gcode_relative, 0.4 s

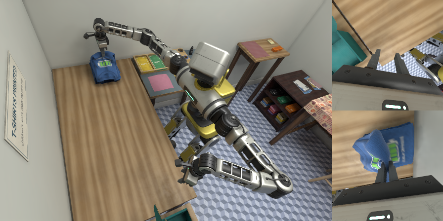R 357 -641 185, -1 -4 -100, -8 -100 4, 8. L 304 296 174, 16 -20 -97, -77 -64 0, 40. Base. Camera 626 462 1028, -40 -48 -78, -86 48 15

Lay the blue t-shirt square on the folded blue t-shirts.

T1 G91 G1 X-1.0 Y-17.1 Z-17.2 A-1.7 B0.0 C0.1 S5.3
